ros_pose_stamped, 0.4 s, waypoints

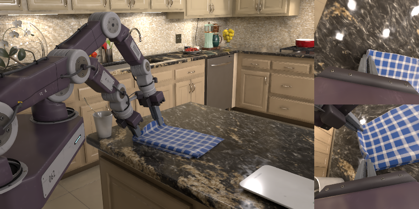R 290 431 28, 21 57 -80, 78 -59 -21, 7. L 379 555 27, 26 12 -96, 79 -60 14, 5. Camera 409 -694 480, -3 96 -28, 100 2 -3
right_pose: {position: {x: 0.2897, y: 0.4311, z: 0.0277}, orientation: {x: -0.862, y: -0.394, z: -0.224, w: 0.226}}
right_gripper: {position: 0.0074}
left_pose: {position: {x: 0.3787, y: 0.5550, z: 0.0268}, orientation: {x: 0.881, y: 0.449, z: 0.146, w: 0.006}}
left_gripper: {position: 0.0048}

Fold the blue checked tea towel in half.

right_pose: {position: {x: 0.2787, y: 0.4215, z: 0.0522}, orientation: {x: -0.863, y: -0.395, z: -0.222, w: 0.224}}
right_gripper: {position: 0.0333}
left_pose: {position: {x: 0.3630, y: 0.5688, z: 0.0250}, orientation: {x: 0.882, y: 0.448, z: 0.145, w: 0.003}}
left_gripper: {position: 0.0370}
